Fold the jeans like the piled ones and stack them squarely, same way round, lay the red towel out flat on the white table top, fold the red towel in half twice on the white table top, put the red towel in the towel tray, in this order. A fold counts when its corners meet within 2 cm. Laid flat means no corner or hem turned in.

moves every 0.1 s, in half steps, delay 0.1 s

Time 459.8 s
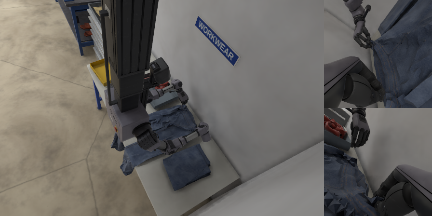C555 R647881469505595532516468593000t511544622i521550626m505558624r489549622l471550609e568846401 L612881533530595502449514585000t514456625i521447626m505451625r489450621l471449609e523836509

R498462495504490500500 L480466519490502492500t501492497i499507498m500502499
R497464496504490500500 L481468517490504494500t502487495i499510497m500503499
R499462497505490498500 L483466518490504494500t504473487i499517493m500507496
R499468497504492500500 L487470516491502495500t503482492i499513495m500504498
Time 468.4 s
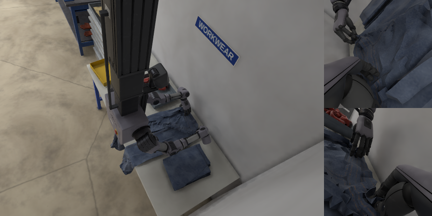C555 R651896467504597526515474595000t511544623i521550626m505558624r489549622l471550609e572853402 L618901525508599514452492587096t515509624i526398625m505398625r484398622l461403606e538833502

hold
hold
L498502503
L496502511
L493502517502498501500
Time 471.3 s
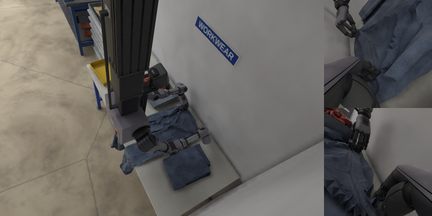C555 R651896467504597526516474595000t511544623i521550626m505558624r489549622l471550609e572853403 L613901539508598515452491587096t515509624i526393623m505398625r484398622l461402605e537830511

Rt504465502i503532500m500520501r497534501l494529500 L500500500i500504502
Rt504461502i503533499m500523501r498523499 Li500504502m500499500
Ri502523498m500515500
Rt501484499i501509499m500508500r499505498l498508499
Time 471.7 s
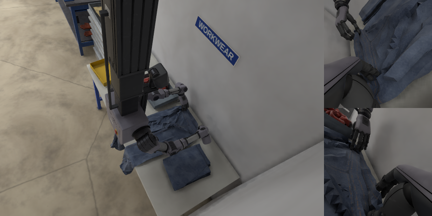C555 R651896467504597526515474595045t515518625i523578626m505578625r486580623l466578611e572853403 L613900539509598515452491587096t515509624i526397625m505398625r484398622l461402605e537830511

Rt500489499i500502500 Li500503501
Rt499491499 Lm500501500
Ri500499500 Li500503501
Rt498502500i500498500m500499500r500498500l500498500
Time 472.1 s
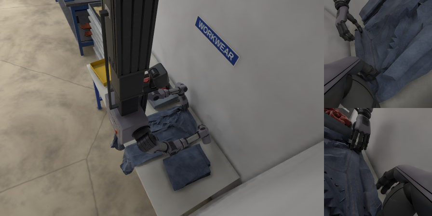C555 R651896467504596526516474595066t517505624i524586625m505586625r486585621l464586610e572853403 L613900539509599515452491587096t515509624i526398626m505397625r484398622l461402605e537830511

Rt499512501i500494500m500497500r500495500l501495500
Rt500520500i499490500m500495500 Lm500502500
Rt500518499i499490500m500494500r500495500l501495500
Rt500510499m500494500r501494500l501494500 Li500502500m500501501
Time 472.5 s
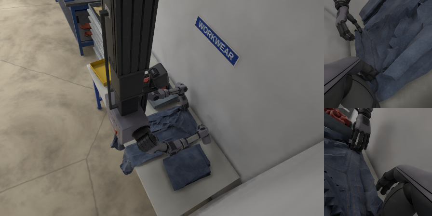C555 R651896467504597526516474595051t516515624i524580625m505583625r486581621l465581610e572853402 L613900539509599515452491587095t515509624i525399626m505398625r484398622l461402605e537830511

Ri500495499m500493499r501491500l502492500
Rt500499500i500496500m500494500r501491500l502492500 Li500502499
Rt499490501i500505500m500502500r500504500l499504500
Rt499486501i501510501m500508501r499511500l498510500 Li500501500
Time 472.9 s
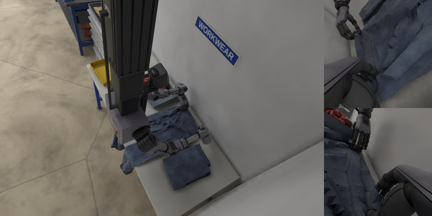C555 R651896467504597526515474595033t516525623i523572625m505574625r487572621l467572610e572853402 L613900539509598515452491587095t515509624i525400625m505398626r484398622l461402605e537830511

Rt499485500i501512500m500511500r499513500l497513499 Li500500501
Rt500490500i501508500r499508500 Li500500501m500501500
Rt500493500 Li500499500m500501499
Rt500495500l500501500
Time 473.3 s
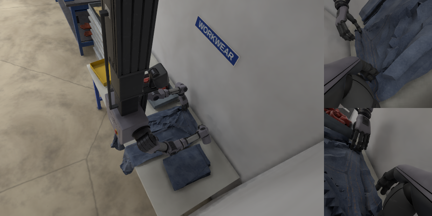C555 R651896467504597526515474595059t515511624i524584625m505585625r486584622l464585609e572853403 L613900539509598515452491587095t515509624i525400626m505398626r484398622l461402605e537830511

Rt499496500
Li500499500
Rt499497500
hold
R499500497
hold
R499502497 Lm500500501
Rt499499500
hold
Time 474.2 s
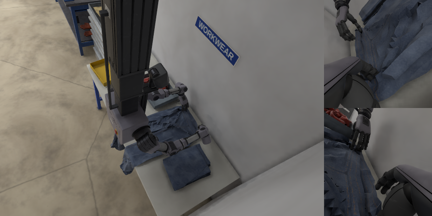C555 R651896467504597526515474595063t515507624i524585625m505586625r486585622l464586609e572853402 L613900539509598515452491587096t515509624i526398625m505398626r484398622l461402605e537830511

hold
R500476496496496500500
R499454490493492501500
R499440486492492502500t500499500
R495444484492492502500
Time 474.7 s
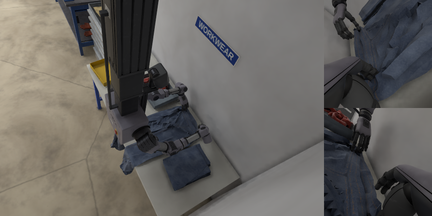C555 R651891466503597524513476596063t515508624i524585625m505586625r486585622l464586609e573853403 L613900539509598515452491587096t515509624i526398625m505398626r484398622l461402605e537830511

R491446483492490502500
R489448483493490501500 Li500502501
R487446482493490501500 Lm500501499
R486448481495490502500t500501500
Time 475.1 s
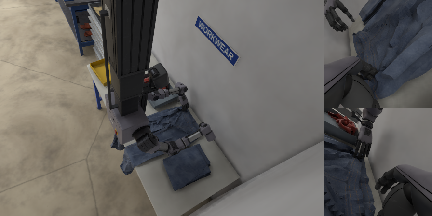C555 R649880462501598519507481598063t515507625i524585625m505586625r486585622l464586609e575851402 L613900539509598515452491587096t515509624i526397625m505398626r484398622l461402605e537830511

R486448481495490502500t500501500 Li500502500
R487452482495490502500
R490470490 Li500502500m500499500
R495488497499496502500 Li500502501
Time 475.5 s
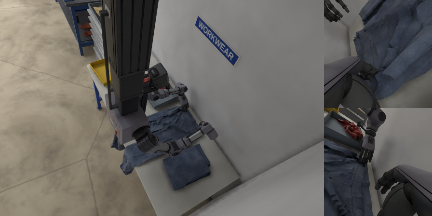C555 R646869458500599515500485599063t515508625i524585625m505586625r486585622l464586609e577850401 L613900539509599515452491587095t515509624i526398625m505399625r484398622l461402605e537830511

hold
R502500501500500500500
hold
R498500499t500498500i500502500m500502500r500502500l500502500 L500496500t500498500i500501500m500503500r500501500l500502501
